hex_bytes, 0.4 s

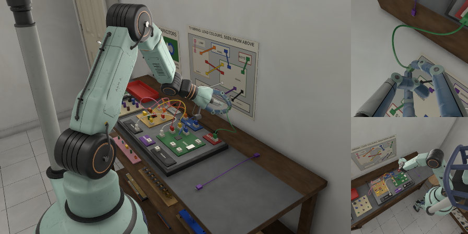R 166 564 1059, 86 50 6, -20 23 95, 22, tips 0 29 101, 15 4 146, -12 3 146. Base. Camera 758, -4 49 87, 100 8 0

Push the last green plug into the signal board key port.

85993968D65E6E5206F30800800800800800800800800800800800800
